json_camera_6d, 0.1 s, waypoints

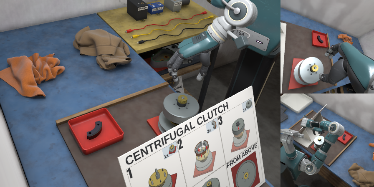R 137 -50 829, -6 75 66, -100 -4 -5, 55, tips 14 12 124, 24 82 125, 6 82 126, -10 41 63, -22 39 57. Base. Camera 743, 6 -75 -66
{"arm": {"position": [0.137, -0.050, 0.829], "rotation": [0.018, 0.659, -0.752, -0.998, -0.035, -0.055], "gripper": 0.055, "thumb": [0.014, 0.012, 0.124], "index": [0.024, 0.082, 0.125], "middle": [0.006, 0.082, 0.126], "ring": [-0.010, 0.041, 0.063], "little": [-0.022, 0.039, 0.057]}, "base": [0.000, 0.000, 0.000]}

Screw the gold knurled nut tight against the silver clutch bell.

{"arm": {"position": [0.137, -0.054, 0.825], "rotation": [0.021, 0.662, -0.750, -0.998, -0.032, -0.057], "gripper": 0.055, "thumb": [0.015, 0.011, 0.124], "index": [0.024, 0.082, 0.125], "middle": [0.006, 0.082, 0.126], "ring": [-0.010, 0.040, 0.064], "little": [-0.021, 0.039, 0.059]}, "base": [0.000, 0.000, -0.001]}
